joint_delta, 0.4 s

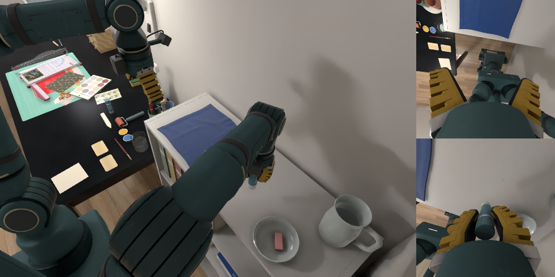R joints -14 31 1 85 -21 70 -10, 579 -107 112, 0 0 -100, 55 -83 0, 22. L joints -16 4 5 92 -19 92 22, 432 170 292, 0 0 -100, 0 -100 0, 87. Torso joints 149. Camera 250 -358 689, 39 55 -74, 80 -60 -2

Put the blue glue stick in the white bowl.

R582402495608490466348491 L500500500500500500500501
